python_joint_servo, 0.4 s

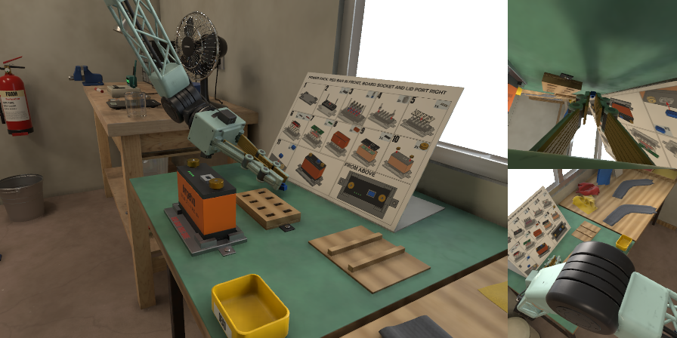R joints -11 67 85 -91 61 149, 1023 -117 39, 39 -82 -42, 90 43 0, 13. Torso joints 155. Camera 620 -736 325, 46 82 -34, 88 -48 2
arm.servo_j([-0.184, 1.168, 1.488, -1.585, 1.067, 2.605])
arm.gripper.move(0.013)
torso.move(0.155)

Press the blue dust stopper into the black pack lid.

arm.servo_j([-0.141, 1.088, 1.470, -1.385, 0.903, 2.451])
arm.gripper.move(0.007)
